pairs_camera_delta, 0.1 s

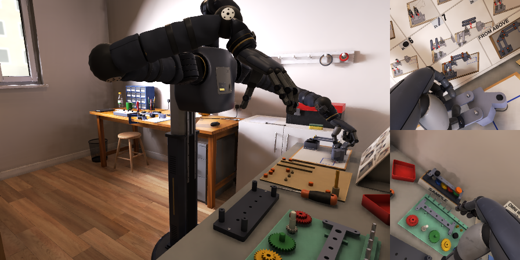R 171 -57 576, 0 97 23, 81 13 -57, 96, tips 15 -12 123, 21 106 124, 4 106 125, -13 107 122, -28 104 102. L 680 79 1104, -4 100 7, -80 -8 59, 7, tips 17 -31 107, 18 -60 108, 6 -45 63, -10 -43 56, -22 -42 51. Base. Camera 388, 0 -97 -22

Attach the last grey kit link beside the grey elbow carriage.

R: position x=+0 y=+0 z=+0 thumb thumb_x=+0 thumb_y=+0 thumb_z=+0 | L: position x=+0 y=+4 z=+0 rotation rx=-0.9 ry=+0.1 rz=+1.3 grip=-7 thumb thumb_x=-1 thumb_y=-2 thumb_z=-2 index index_x=+1 index_y=+6 index_z=-3 middle middle_x=+0 middle_y=+0 middle_z=+0 ring ring_x=+0 ring_y=+0 ring_z=+0 little little_x=+1 little_y=+0 little_z=+0
